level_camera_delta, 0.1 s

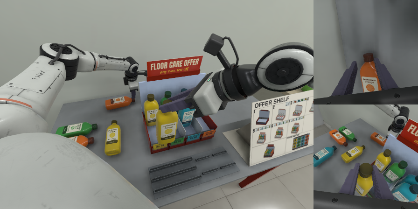R 35 256 283, -59 68 43, 59 0 81, 32. L -163 500 666, -14 93 34, 30 37 -88, 46. Base. Head 36 42. Camera 591, 0 67 74, 100 0 0

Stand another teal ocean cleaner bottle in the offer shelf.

R479506544501500500468 L500500500 B500500500 E500500
